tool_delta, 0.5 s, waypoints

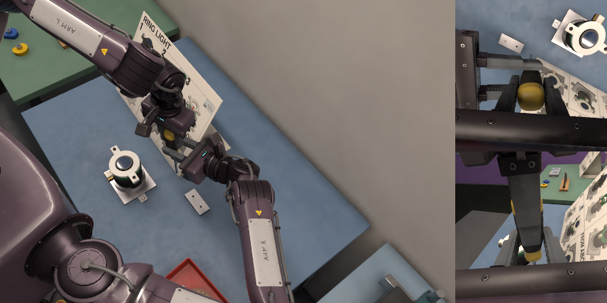R -102 805 521, -79 26 56, 58 0 82, 32. L -102 778 521, 0 100 0, -85 0 53, 32. Base. Camera 1937, 3 85 53, 100 -4 0

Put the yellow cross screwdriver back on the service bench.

R500501500500500500468 L500500494500500501512 B500500500
